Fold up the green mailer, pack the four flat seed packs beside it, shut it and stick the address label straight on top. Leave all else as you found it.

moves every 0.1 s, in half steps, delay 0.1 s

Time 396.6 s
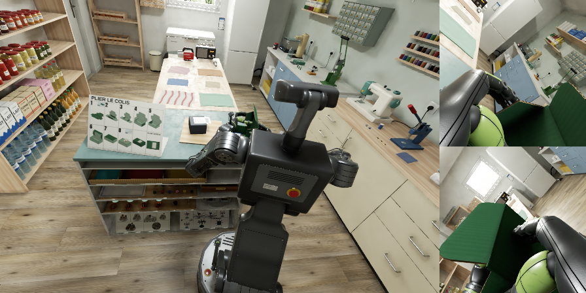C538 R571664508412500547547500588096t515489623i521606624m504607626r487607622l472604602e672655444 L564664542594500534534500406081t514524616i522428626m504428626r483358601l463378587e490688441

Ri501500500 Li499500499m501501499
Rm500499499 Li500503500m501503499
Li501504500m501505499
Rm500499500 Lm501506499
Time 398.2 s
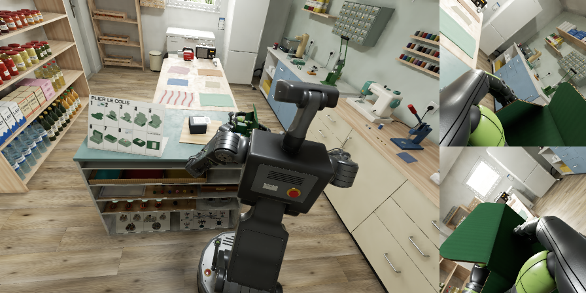C538 R571664508412500547547500588096t515489623i521606624m504607626r487607622l472604602e672655444 L564664542594500534534500406081t514524616i521428626m505427625r483358601l463378587e490688441

Rt500503500 Li500505499
Li500503499
Li500501498
Ri501499500 Li500499499
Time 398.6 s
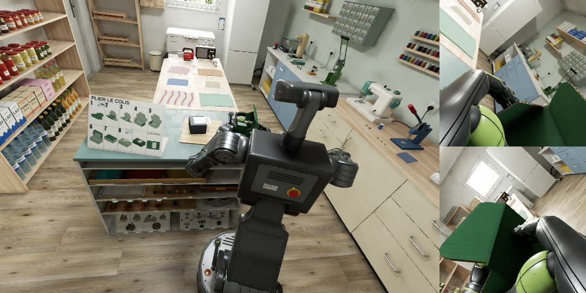C538 R571664508412500547547500588096t515490623i521607624m504607625r487607622l472604602e672655444 L564664542594500534534500406080t514525616i521431625m504429625r483358601l463378587e490688441

Rm500499501 Li500498499
Li500497501
Lm501500500
Ri500499501m500499500 Li500500502m501501500
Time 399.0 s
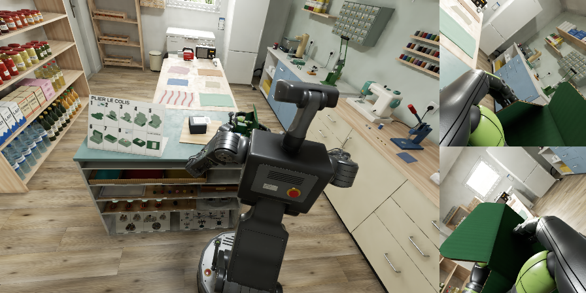C538 R571664508412500547547500588096t515490623i521606624m504607625r487607622l472604602e672655444 L564664542594500534534500406082t514524616i521427625m504428625r483358601l463378587e490688441

Li500502500m501503499
Lm501504499
Li500502499m500505499
Li500502499m500505499
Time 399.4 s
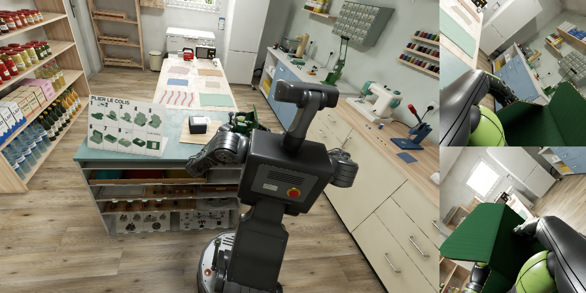C538 R571664508412500547547500588096t515490623i521606624m504607625r487607622l472604602e672655444 L564664542594500534534500406080t514524616i521428625m505429625r483358601l463378587e490688441

Li500501500m499504499
Rm500499500 Lm498502499
Ri499499500 Li500499500m498500499
Lm499499500
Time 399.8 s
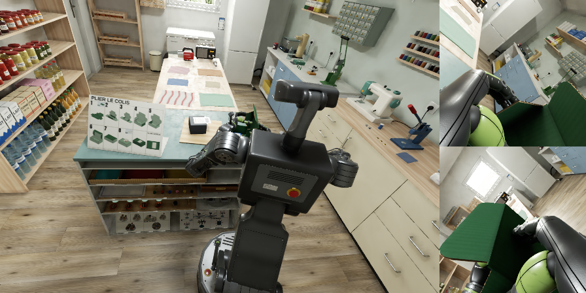C538 R571664508412500547547500588096t515490623i521606624m504607625r487607622l472604602e672655444 L564664542594500534534500406080t514525616i521429625m503430625r483358601l463378587e490688441

Lm501498500
Ri500499500 Lm502498501
Lm503499501
Ri500497500 Li500502501m503501501
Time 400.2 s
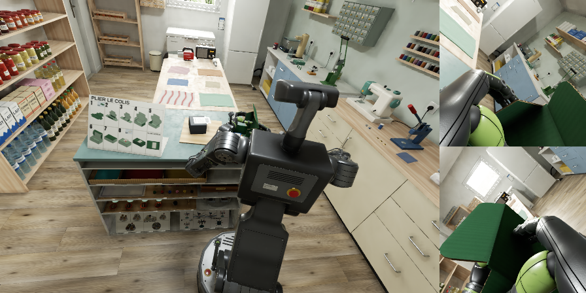C538 R571664508412500547547500588096t515490622i521605624m504606625r487607622l472604602e672655444 L564664542594500534534500406082t514524616i521428625m504427626r483358601l463378587e490688441

Ri500495501 Li499503501m501502500
R500498503499500498500i500493502 L500498497i499505500m499503499
R495498507499500496500i500492503 L496500498500498503500i499505499m497504498
R488500508500500494500i500491503 L489504499500498506500m497504498
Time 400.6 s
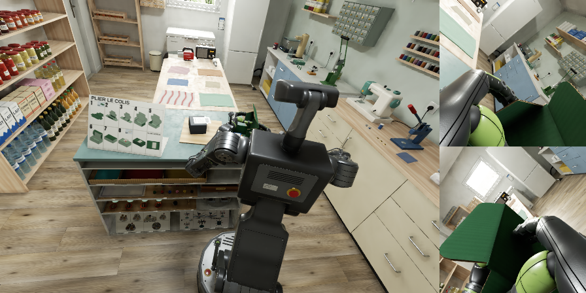C538 R571664509412501547547500588096t515490622i521602625m504606625r487607622l472604602e671655445 L564664542594500534534500406080t514524616i520430626m505429626r483358601l463378587e490688441

R483502504501498492500t501502501i500492502 L483506499500500506500i501502499m497503498
R479504503500500487500i500495501 L477510498501502507500i501500499m498501499
R474506501497500484500 L473514499502500512500i502498499m500499501
R472508501499500483500e474480525 L472518501502500512500i501496499m502496502
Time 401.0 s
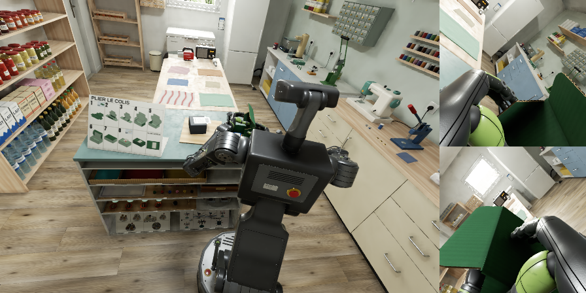C538 R567665510412507547547496588096t516489622i522597626m504606625r487607622l472604602e667653448 L560666542594505534534502406079t514525616i521430625m502431624r483358601l463378587e484685440

R472510501500502482500i499497501 L473520499502500512500i501497500m504495503
R473514499499504480500 L473520499500500513500i499499501m504497502
R476516500499504480500t498504501i499498500 L473522499500500513500i498504501m501501499
R477516498500502482500i498499500 L476524500500500513500i497506501
